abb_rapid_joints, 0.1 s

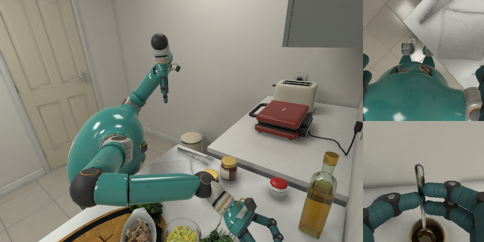R joints 109 121 -91 105 -143 52 -5, 531 -692 116, 64 -66 -40, -72 -69 -1, 2, tips 0 -12 130, 12 8 131, -12 7 130. L joints 160 37 -61 81 -46 115 7, 302 -38 322, 0 0 -100, 0 -100 0, 126, tips 0 75 145, 12 -74 147, -12 -74 147. Torso joints 374. Camera 304 -970 614, 6 90 -43, 99 -10 -7
T_ROB_R: MoveAbsJ [109.1,120.8,-90.8,105.2,-143.2,52.1,-4.8], vmax, fine, tool0;
T_ROB_R: g_MoveTo 2.0;
T_ROB_R: Set_thumb [0.0,-11.7,129.6];
T_ROB_R: Set_index [11.5,7.5,130.8];
T_ROB_R: Set_middle [-11.5,7.3,130.4];
T_ROB_L: MoveAbsJ [159.7,36.8,-61.3,80.5,-46.3,115.2,6.7], vmax, fine, tool0;
T_ROB_L: g_MoveTo 126.1;
T_ROB_L: Set_thumb [0.0,75.1,145.4];
T_ROB_L: Set_index [11.5,-74.1,146.5];
T_ROB_L: Set_middle [-11.5,-74.1,146.5];
Set_torso [374.0];

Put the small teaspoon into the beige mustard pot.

T_ROB_R: MoveAbsJ [108.5,120.6,-91.4,105.7,-144.2,51.9,-3.3], vmax, fine, tool0;
T_ROB_R: g_MoveTo 0.0;
T_ROB_R: Set_thumb [0.0,-8.6,127.2];
T_ROB_R: Set_index [11.5,6.2,130.4];
T_ROB_R: Set_middle [-11.5,6.1,129.7];
